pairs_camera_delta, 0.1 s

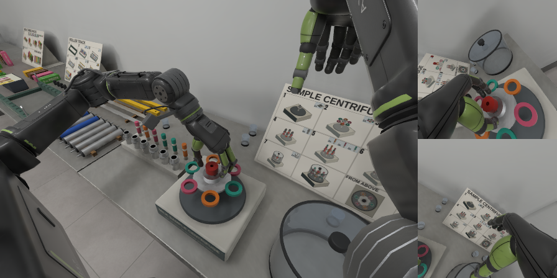R 172 -108 333, 2 78 62, 67 -48 57, 96, tips 15 -12 123, 21 106 124, 4 106 125, -13 107 122, -28 104 102. L 8 72 514, 3 78 63, -89 -26 37, 50, tips 15 -15 124, 24 -79 126, 6 -79 125, -10 -40 65, -21 -39 59. Base. Camera 550, -3 -78 -62

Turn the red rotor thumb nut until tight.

R: position x=+0 y=+0 z=+0 rotation rx=+0.0 ry=+0.0 rz=+0.0 | L: position x=+0 y=+0 z=+0 rotation rx=-0.6 ry=-17.2 rz=-13.7 grip=-1 thumb thumb_x=+0 thumb_y=+0 thumb_z=+0 index index_x=+0 index_y=-1 index_z=+0 middle middle_x=+0 middle_y=+0 middle_z=+0 ring ring_x=+0 ring_y=+0 ring_z=+0 little little_x=+1 little_y=+0 little_z=+1 | base forward=+0 left=+0 turn_left=+0.0
